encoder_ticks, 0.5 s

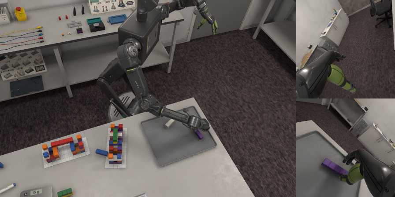R joints 39 25 -21 59 62 -70 -57, 581 -247 61, 0 -1 -100, 57 82 0, 37, tips 15 20 124, 24 72 126, 6 73 125, -10 40 66, -21 39 60. L joints 19 71 13 134 73 -98 38, 369 345 366, 0 0 -100, -100 0 0, 96, tips 15 12 123, 21 -106 124, 4 -106 125, -13 -107 122, -28 -104 102. Torso joints 446. Base. Camera 542 -1142 1469, -21 55 -81, 90 42 6
2495,2334,1811,2718,2755,1248,1403,37,15,20,124,24,72,126,6,73,125,-10,40,66,-21,39,60,2265,2861,2195,3570,2882,934,2477,96,15,12,123,21,-106,124,4,-106,125,-13,-107,122,-28,-104,102,446,0,0,2048

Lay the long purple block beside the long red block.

2492,2322,1813,2676,2762,1268,1372,38,15,20,124,24,73,126,6,73,125,-10,40,65,-21,39,60,2265,2861,2195,3570,2882,934,2477,96,15,12,123,21,-106,124,4,-106,125,-13,-107,122,-28,-104,102,446,0,0,2048
